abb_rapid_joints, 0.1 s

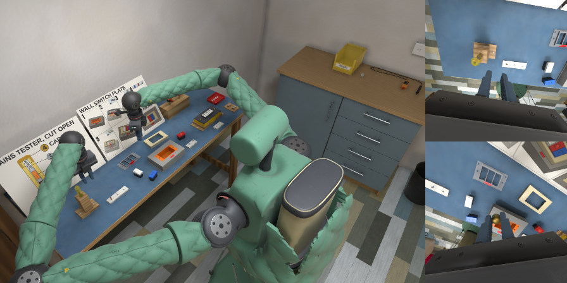R joints 102 19 -88 99 -78 94 -145, 707 110 993, 0 0 -100, 72 -69 0, 18. L joints 124 71 -111 118 104 -95 45, 634 423 1006, 0 0 -100, 0 -100 0, 20. Torso joints 507. Camera -307 646 1987, 51 -52 -69, -72 -70 0
T_ROB_R: MoveAbsJ [102.1,18.7,-88.2,99.0,-78.2,93.5,-145.2], vmax, fine, tool0;
T_ROB_R: g_MoveTo 18.1;
T_ROB_L: MoveAbsJ [124.4,71.4,-110.8,117.6,104.3,-95.5,45.0], vmax, fine, tool0;
T_ROB_L: g_MoveTo 20.5;
Set_torso [506.9];

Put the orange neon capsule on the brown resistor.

T_ROB_R: MoveAbsJ [102.3,18.6,-88.0,98.9,-78.0,93.7,-145.3], vmax, fine, tool0;
T_ROB_R: g_MoveTo 12.4;
T_ROB_L: MoveAbsJ [125.4,70.3,-113.1,119.5,104.7,-93.1,47.4], vmax, fine, tool0;
Set_torso [503.1];
